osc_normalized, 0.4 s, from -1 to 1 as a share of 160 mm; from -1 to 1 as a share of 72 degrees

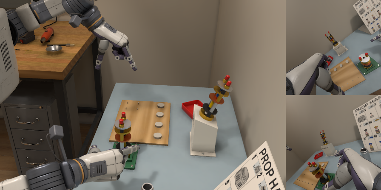R 536 -210 943, 4 92 -38, 100 0 10, 71, tips 15 -11 123, 15 106 124, 7 44 74, -10 40 66, -21 40 59. L 500 30 1071, 2 1 -100, -100 0 -2, 72, tips 15 13 123, 15 -106 124, 6 -44 74, -10 -40 66, -21 -39 60. Base. Camera 677 -840 1475, -9 86 -50, 99 11 1

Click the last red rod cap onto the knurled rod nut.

[-0.003, -0.059, 0.079, 0.000, 0.000, 0.000, -0.49, 0.000, 0.000, 0.000, 0.000, 0.000, 0.000, 0.000, 0.000, 0.000, 0.000, 0.000, 0.000, 0.000, 0.000, 0.000, 0.000, 0.000, 0.000, 0.000, 0.000, 0.000, -0.50, 0.000, 0.000, 0.000, 0.000, 0.000, 0.000, 0.000, 0.000, 0.000, 0.000, 0.000, 0.000, 0.000, 0.000, 0.000, 0.000, 0.000, 0.000]
